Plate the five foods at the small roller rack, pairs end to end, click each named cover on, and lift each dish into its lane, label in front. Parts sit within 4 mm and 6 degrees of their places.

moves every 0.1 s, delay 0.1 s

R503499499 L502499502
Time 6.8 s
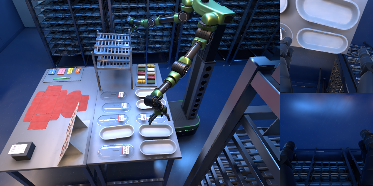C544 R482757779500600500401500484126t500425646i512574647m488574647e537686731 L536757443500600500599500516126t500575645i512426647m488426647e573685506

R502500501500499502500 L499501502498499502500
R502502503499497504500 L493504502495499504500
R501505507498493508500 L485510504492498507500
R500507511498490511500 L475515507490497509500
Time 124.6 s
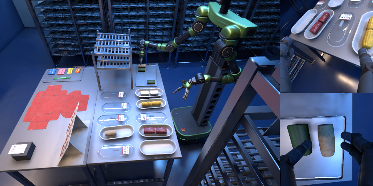C544 R502801703487599501497498600058t500462646i512537647m488537647e586736681 L588772525437551442453535581126t500575645i512426647m488426647e718739550

hold
R502500500
R506505500
R511513500500500501500
R513524501
R513533501
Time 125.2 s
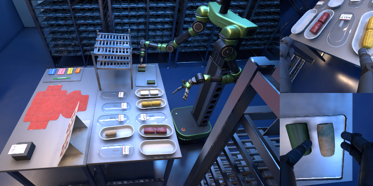C544 R504804703486599501497498600058t500462646i512537647m488537647e588738681 L588772525437551442453535581126t500575645i512426647m488426647e718739550

R509533500
R505527499t500504500i500496500m500496500
R502516499t500512500i500488500m500488500
R501507498t500512500i500488500m500488500
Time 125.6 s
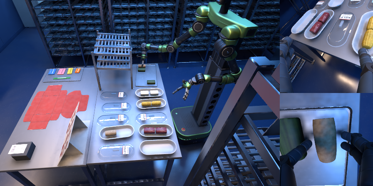C544 R506815703486599501497499600051t500466646i512533647m488533647e588737682 L588772525437551442453535581126t500575645i512426647m488426647e718739550

Ri500488500m500488500
Rt500502499i500499499m500499499
Rt500505498i500497498m500497498
Rt500509497i500495498m500495498
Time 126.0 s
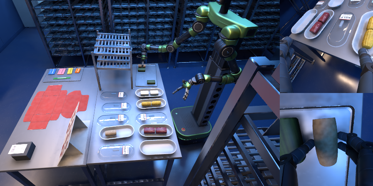C544 R506815703486599501497498600044t500469646i512530647m488530647e588737681 L588772525437551442453535581126t500575645i512426647m488426647e718739550

R501500499t500508498
Rt500508498i500492499m500492499
R501494499
R501486499
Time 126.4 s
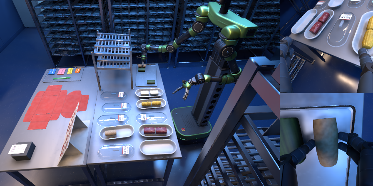C544 R506815703486599501497498600042t500470645i512529647m488529647e588738681 L588772525437551442453535581126t500575645i512426647m488426647e718739550

R502471498
R503455496501502500500
R510450486501506500500
R521456470500511500500
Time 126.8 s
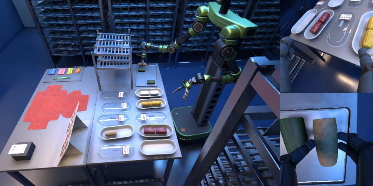C544 R507804702486599502500498600042t500470645i512529647m488529647e592741679 L588772525437551441453535581126t500575645i512426647m488426647e718739550

R531470456500515500500
R537483446500518500500
R540492441499520500500
R541496440499521500500
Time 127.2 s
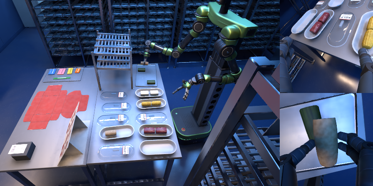C544 R519796684487599505521497598042t500470645i512529647m488529647e607751668 L588772525437551441453535581126t500575645i512426647m488426647e718739550

R541498441499521500500
R539498444499520500500
R534498451499518501500
R527498462500514501500
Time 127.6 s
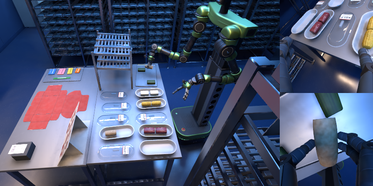C544 R529796668488599508540498592042t500470645i512529647m488529647e625757658 L588772525437551441453535581126t500575645i512426647m488426647e718739550

R519499474500509500500
R510499486
hold
hold
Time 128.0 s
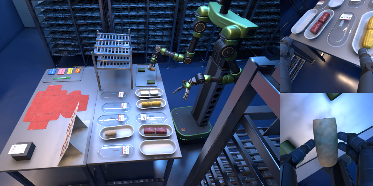C544 R534796661488599509547498588042t500470645i512529647m488529647e631758656 L588772525437551442453534581126t500575645i512426647m488426647e718739550

hold
hold
hold
B504504506
B511511517
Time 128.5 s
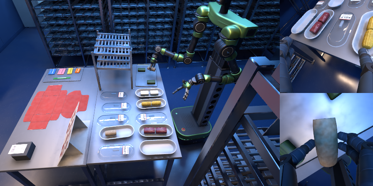C544 R533796660488599508547498588042t500470645i512529647m488529647e630758655 L589772524437550441452535581126t500575645i512426647m488426647e718739549

B519518531
B525526543
B532533554
B537539562
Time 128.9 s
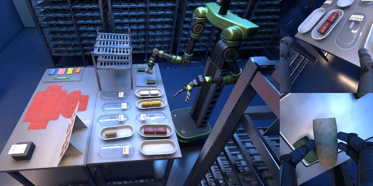C544 R522796637488599507538498593042t500470645i512529647m488529647e617758637 L590772507443550435444535576126t500575645i512426647m488426647e716739543

B540542569
B542545574
B544547576
B544547576
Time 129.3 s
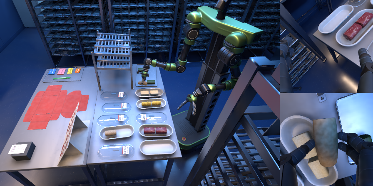C544 R504796582487599505517498598042t500470645i512529647m488529647e597758602 L599772469458551425430535562126t500575645i512426647m488426647e714739532

B542545573
B540542569
B536538562
B531532553
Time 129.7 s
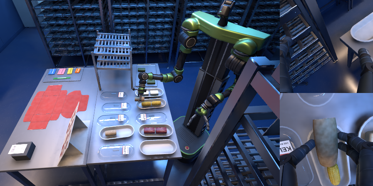C544 R499796524486599502496497600042t500470645i512529647m488529647e586758565 L616773434475551418418534546126t500575645i512426647m488426647e716739521

B525525542
R501499503499500500500 B518518531
B511511518
hold
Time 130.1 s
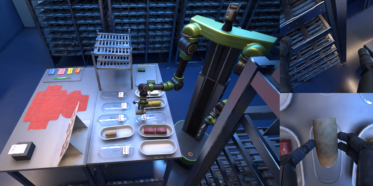C544 R503796493486599500484497599042t500470645i512529647m488529647e584758547 L629773417485551415413534536126t500575645i512426647m488426647e717739516

hold
hold
hold
hold
